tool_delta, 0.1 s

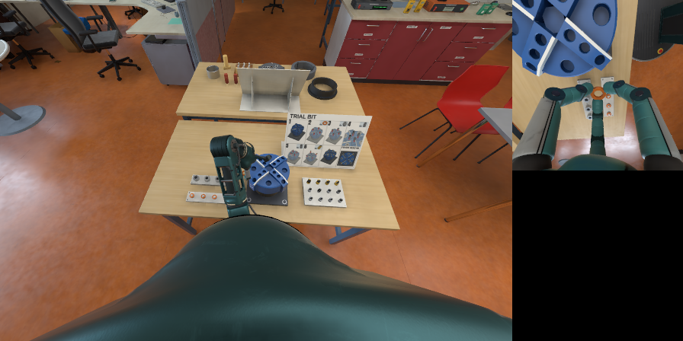R -49 617 374, 0 100 0, -63 0 -78, 19, tips 0 -17 152, 17 10 152, -16 9 152. Camera 846, 0 85 53, 100 0 0

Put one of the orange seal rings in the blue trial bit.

R532458501500500499485t500505498i493495497m507496497
